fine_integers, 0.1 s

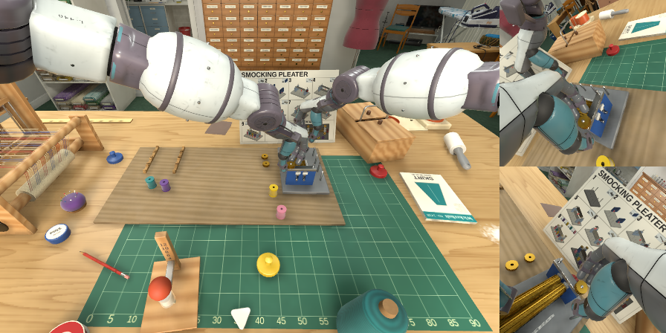R 905 -214 120, 0 1 -100, 89 45 0, 40, tips 22 28 153, 34 88 155, 9 89 154. L 738 -129 120, -1 0 -100, -72 70 0, 40, tips 21 -28 154, 33 -88 154, 9 -88 155. Base. Head 0 41. Camera 194 -1 582, 75 0 -66, 0 -100 0
90455,-21377,11954,-16481,-26698,-59,3977,2170,2823,15339,3368,8818,15468,875,8861,15444,73771,-12853,11961,12179,-28843,13,3996,2128,-2757,15357,3341,-8824,15448,886,-8762,15460,0,0,0,-1,7222

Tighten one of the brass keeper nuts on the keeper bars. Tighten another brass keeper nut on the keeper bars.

90755,-20992,11654,-17995,-25760,54,3910,2164,2807,15336,3368,8718,15468,974,8861,15444,73988,-13238,11861,15780,-27175,-38,3921,2128,-2657,15357,3441,-8824,15448,886,-8662,15460,30,1,0,-1,7244
